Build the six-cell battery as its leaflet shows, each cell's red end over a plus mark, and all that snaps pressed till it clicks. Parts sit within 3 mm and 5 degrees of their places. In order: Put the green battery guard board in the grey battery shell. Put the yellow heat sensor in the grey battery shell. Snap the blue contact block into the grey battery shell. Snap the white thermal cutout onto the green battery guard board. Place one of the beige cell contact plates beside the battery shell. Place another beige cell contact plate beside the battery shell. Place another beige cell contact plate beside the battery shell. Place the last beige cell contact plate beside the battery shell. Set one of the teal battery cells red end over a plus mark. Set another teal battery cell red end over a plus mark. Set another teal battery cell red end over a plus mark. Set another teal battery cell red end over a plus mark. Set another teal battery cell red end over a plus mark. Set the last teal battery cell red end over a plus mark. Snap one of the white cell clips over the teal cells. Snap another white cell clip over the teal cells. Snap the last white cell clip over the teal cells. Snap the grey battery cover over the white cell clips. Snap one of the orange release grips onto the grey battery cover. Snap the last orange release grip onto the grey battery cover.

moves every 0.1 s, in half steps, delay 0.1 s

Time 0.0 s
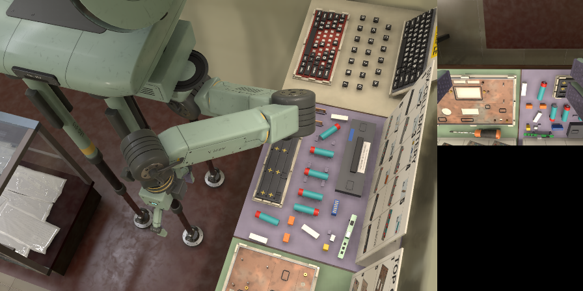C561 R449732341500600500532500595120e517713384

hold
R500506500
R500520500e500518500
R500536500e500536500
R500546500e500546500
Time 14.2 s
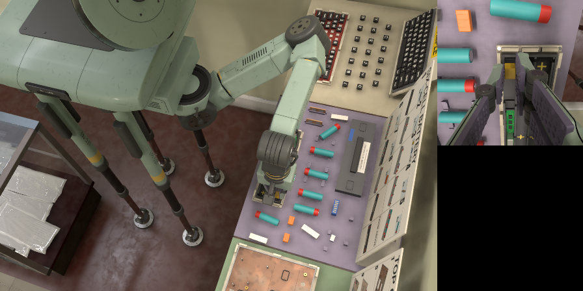C561 R506780365500600500405500533012e531733451

hold
R500502500
R500504500501500502500
R500506500
R499508498501500502500
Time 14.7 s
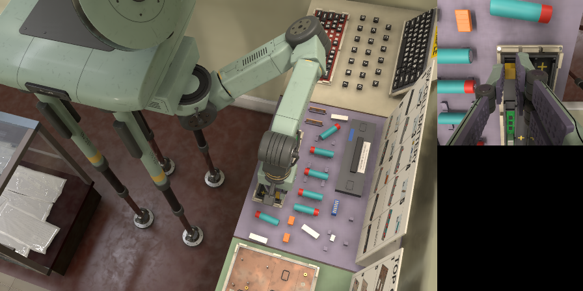C561 R506780365499600500405499533012e532733451

R499510498
R500512500
R500510500
R500500500
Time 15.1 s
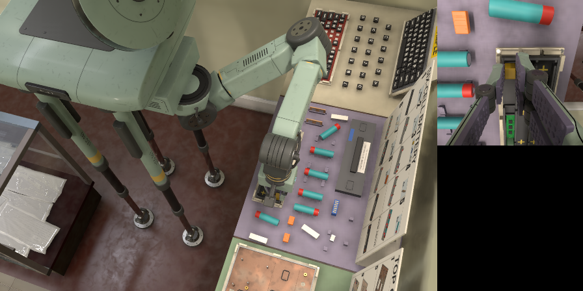C561 R506782365499600500405499533012e532734451

hold
hold
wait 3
R501492502
R501486502
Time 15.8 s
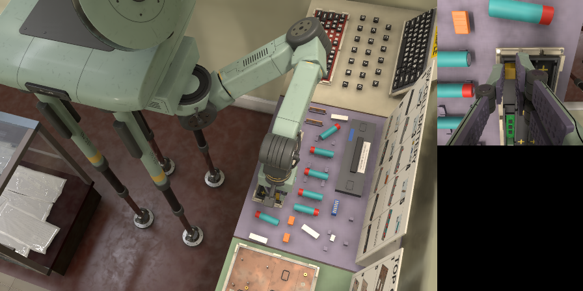C561 R506782365498600501405498533012e532734451

R500488500
hold
hold
hold
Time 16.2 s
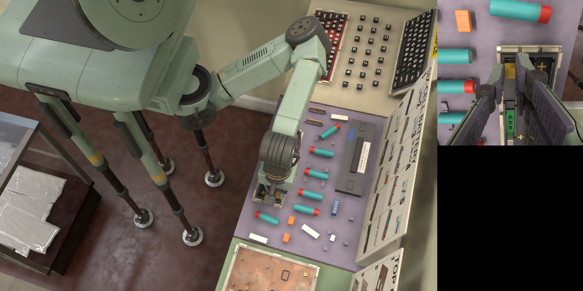C561 R506780365499600501405498533012e531733451

R500502500
R500504500501500502500
R500506500
R500508500501500502500
R498510501
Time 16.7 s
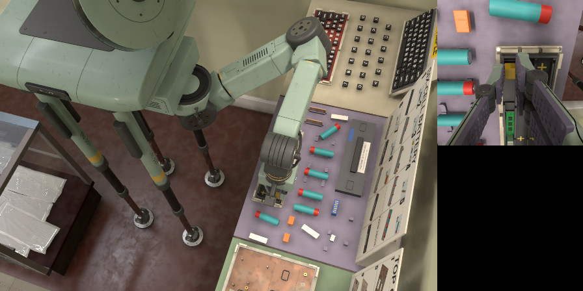C561 R506781365497600501405497533012e532734450

R498512501
R500510500
hold
hold
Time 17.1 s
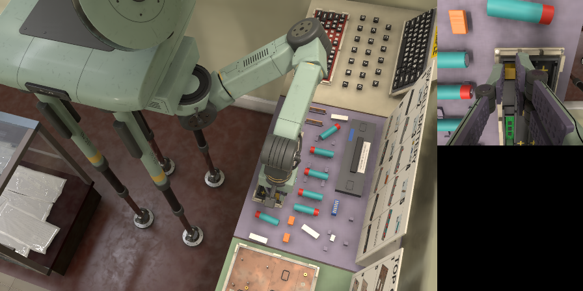C561 R506783365497600501405497532012e532734450

R500500500500500500514
R500500500500500500505
hold
hold
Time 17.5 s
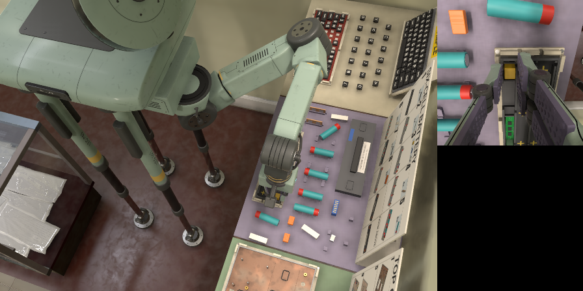C561 R506783365497600501405497533017e532735450

hold
R500488500
R502472499
R515472495
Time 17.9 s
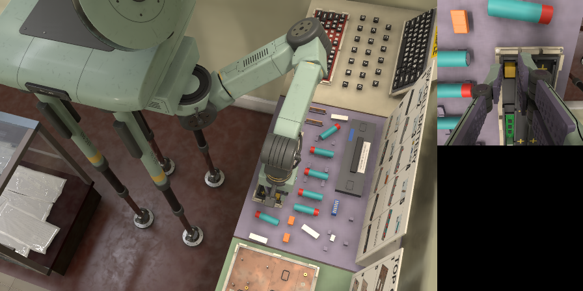C561 R506780365497600501405497533017e532733450

R535484491500500500505
R570494481499500498500
R602498473
R620500469498500496500
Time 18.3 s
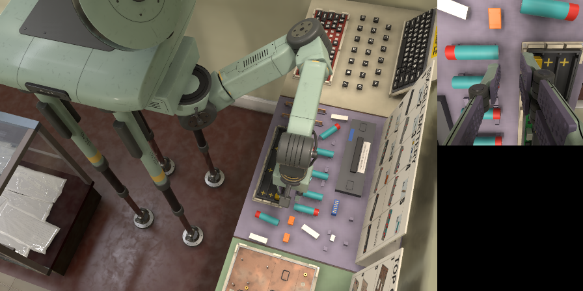C561 R521778361498600501405497533022e533735449

R622500469
R595500477
R563502484500500496500
R533502491
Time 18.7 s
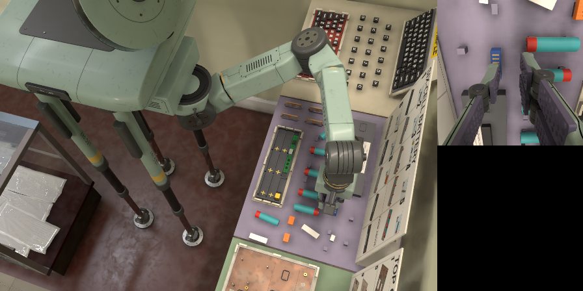C561 R542778356499600501405499533022e535737444

R512500497
hold
hold
R499514498
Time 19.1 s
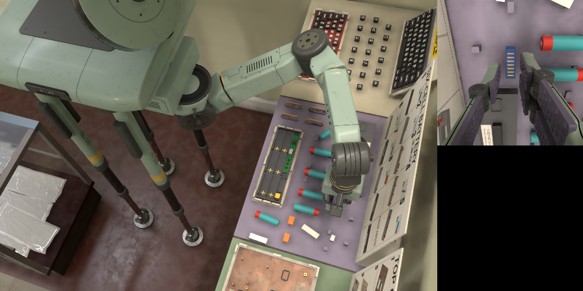C561 R543778356500600501405500533022e535737443

R499528498497500499500
R500528500
R499518503
R500508500
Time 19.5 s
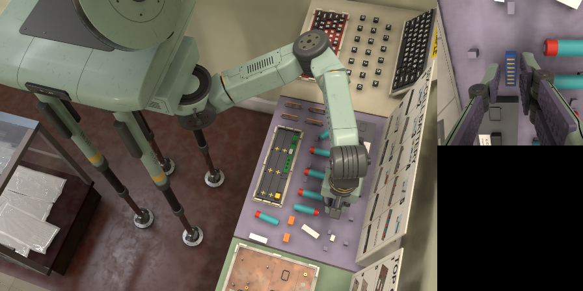C561 R543783356500600499405500533022e535739444

hold
R500500500
hold
R500500500500500500485
hold
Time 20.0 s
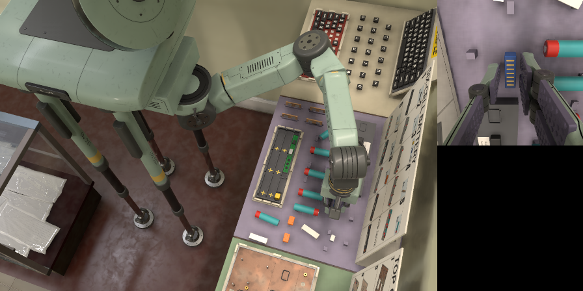C561 R543783356500600499405500533021e535740445

hold
hold
hold
hold
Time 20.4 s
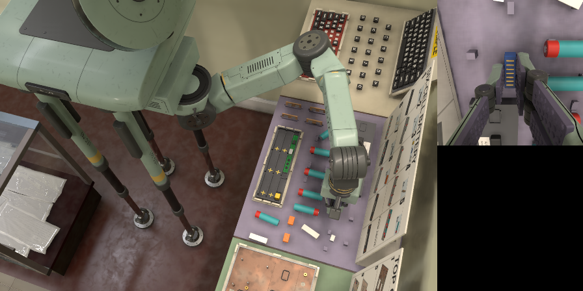C561 R543783356500600499405500533012e535740445

R500496500
R500482500
R496468502
R483470510
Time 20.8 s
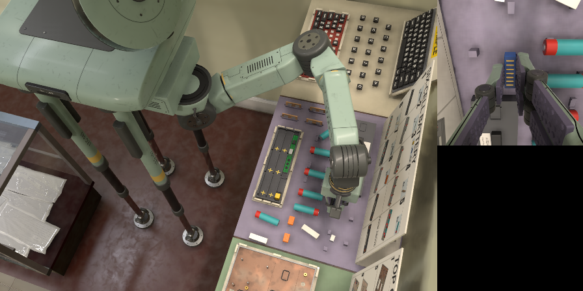C561 R543779356500600499405501533012e535738444

R462480522
R430490539
R401496554
R391500561
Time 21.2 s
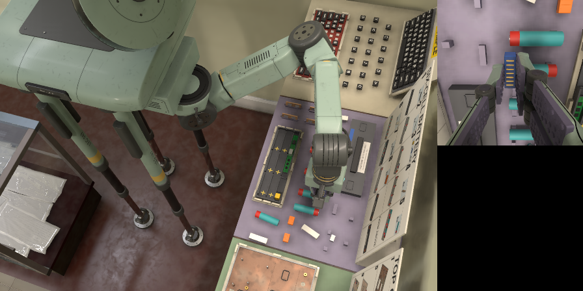C561 R528777364501600499405502533012e532735453

R395502559
R420506545503500503500
R449510528
R474514514502500504500
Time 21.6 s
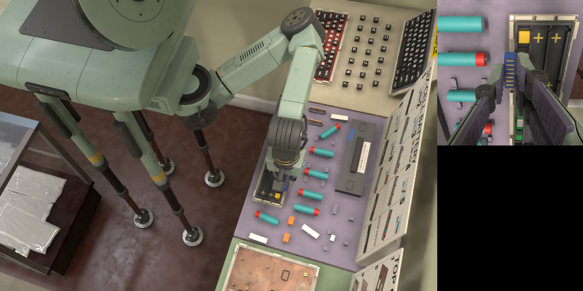C561 R511778373501600500405501533012e529734460

R491512504
R500508500
hold
hold
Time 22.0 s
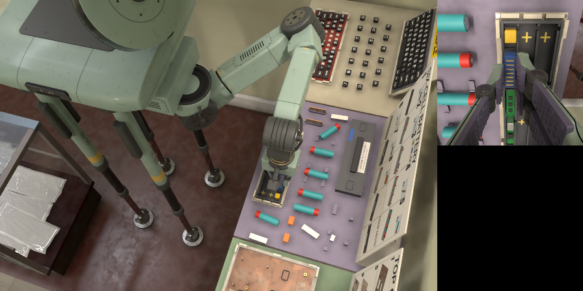C561 R509780374500600500405500533012e529735461

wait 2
R499502498
R499506498
R500510500498500501500
R500510500
R498510501
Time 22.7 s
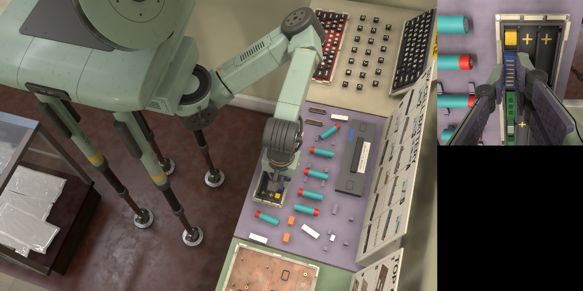C561 R509781374500600499405500533012e529736461

R498512501
R500512500
R500512500502500499500
R500508500
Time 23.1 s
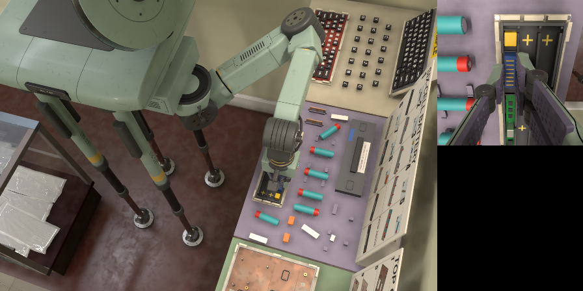C561 R509782374500600498405500532012e529736462

R500500500500500500500
hold
hold
hold
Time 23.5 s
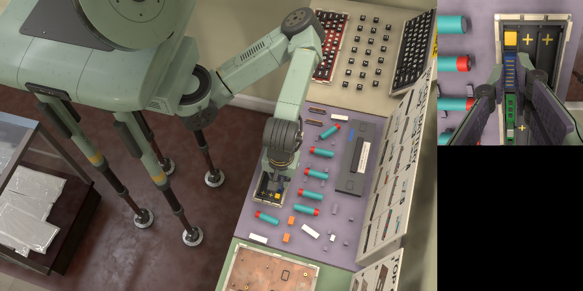C561 R509782374500600498405500532012e529736462

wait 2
R500492500502500499500
R500486500
R500488500
R500496500
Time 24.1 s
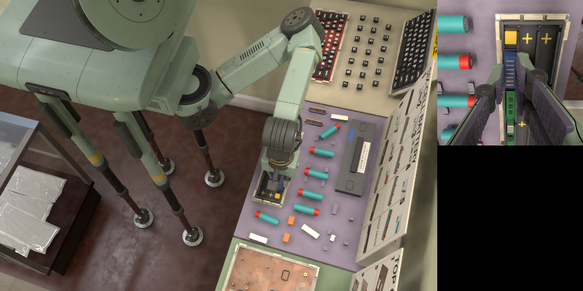C561 R509780374500600499405501532012e529735461

hold
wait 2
R500502500
R499506498
R499510498503500501500
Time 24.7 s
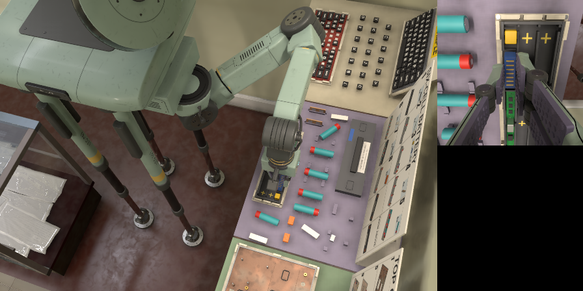C561 R509780374500600499405500532012e529735461

R500512500
R500510500500500500500
R500510500
R500512500
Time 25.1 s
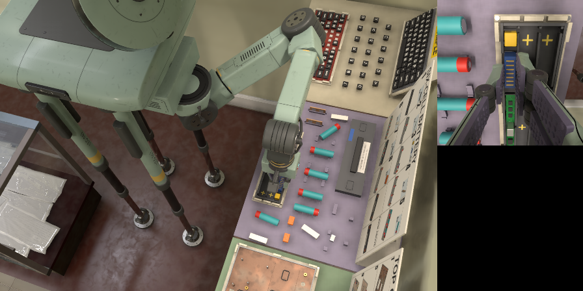C561 R509782374500600500405500532012e529736461

R500510500
R500506500
hold
hold
R500494500
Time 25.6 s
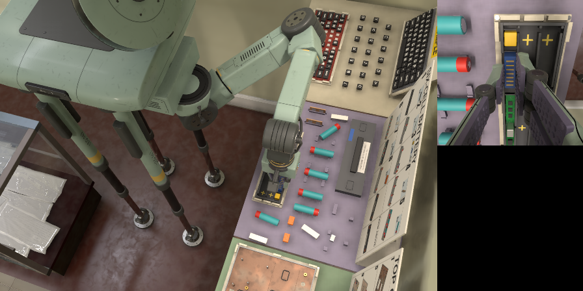C561 R509782374500600500405500532012e529736461

R500484500
R499486498
hold
R500500500
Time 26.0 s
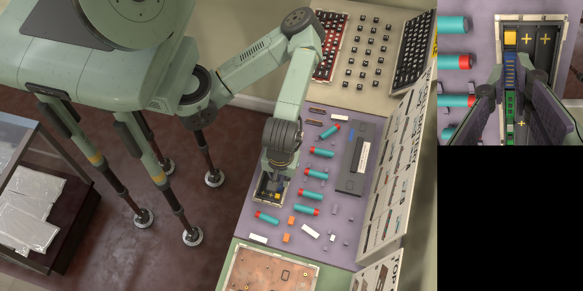C561 R509780374500600500405500533012e529735460

hold
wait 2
R501504502502500499500
R501508502
R500510500
